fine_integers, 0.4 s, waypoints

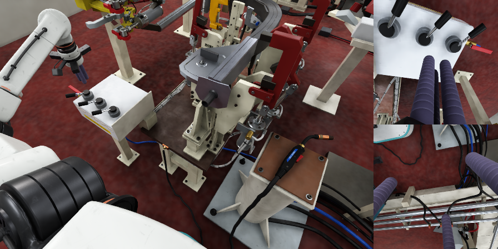R 444 -341 1104, 0 0 -100, 80 60 0, 116. L 404 780 883, 4 12 -99, -50 86 8, 12. Camera 114 44 1437, 49 34 -80, 57 -82 0
44360,-34138,110398,-14020,-28107,-45,11600,40356,77971,88319,-7916,29637,1603,1209

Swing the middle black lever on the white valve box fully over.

44376,-34166,110392,-14032,-28105,-34,11600,37104,82167,83201,-7993,29588,1830,1209
